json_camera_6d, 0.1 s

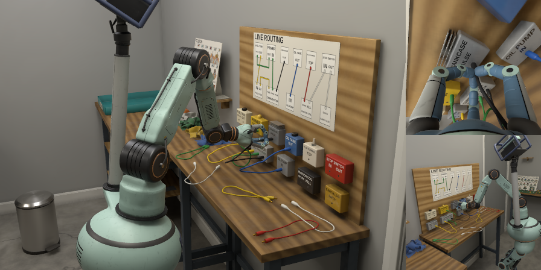R 269 14 1811, 92 11 39, -20 96 21, 1, tips 0 -4 133, 10 6 134, -8 6 134. Base. Camera 714, -2 -96 -29
{"arm": {"position": [0.269, 0.014, 1.811], "rotation": [0.346, 0.268, -0.899, -0.205, 0.957, 0.206], "gripper": 0.001, "thumb": [0.000, -0.004, 0.133], "index": [0.010, 0.006, 0.134], "middle": [-0.008, 0.006, 0.134]}, "base": [0.000, 0.000, 0.000]}

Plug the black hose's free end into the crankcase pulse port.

{"arm": {"position": [0.276, 0.013, 1.811], "rotation": [0.345, 0.269, -0.899, -0.205, 0.957, 0.208], "gripper": 0.000, "thumb": [0.000, -0.001, 0.131], "index": [0.001, 0.000, 0.129], "middle": [-0.001, 0.000, 0.129]}, "base": [0.000, 0.000, 0.000]}
